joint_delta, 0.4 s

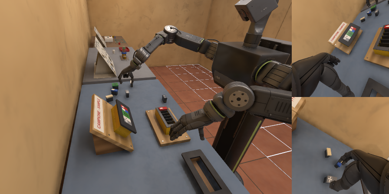R joints 111 46 -124 94 66 -60 82, 616 -275 119, 0 1 -100, 92 -40 -1, 57, tips 13 5 104, 20 74 106, 5 74 105, -8 34 55, -18 33 50. L joints 116 74 -113 116 -96 53 -159, 500 280 172, 0 0 -100, -91 41 0, 81, tips 13 10 103, 18 -89 104, 3 -90 105, -11 -90 102, -24 -88 86. Torso joints 696. Base. Camera 748 598 539, -25 -82 -51, -96 27 4

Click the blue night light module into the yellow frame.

R427438506280551549438501t500499500i500500500m500500500r500500500l500500500 L499500500500499499500500 B500500500
